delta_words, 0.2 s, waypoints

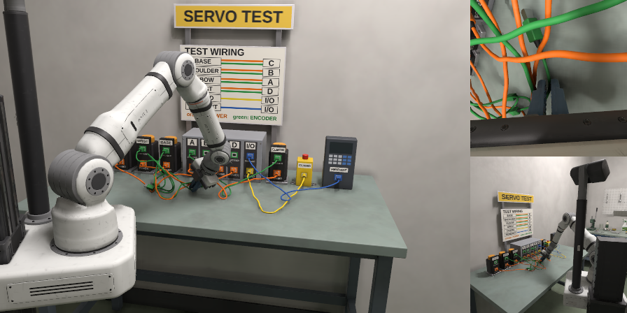R -149 533 1444, -47 76 44, 56 65 -52, 7. Base. Camera 557, 1 27 96, 100 -2 0

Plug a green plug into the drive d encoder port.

R right 3 near 3 tipaway 0 close 3 B501500500
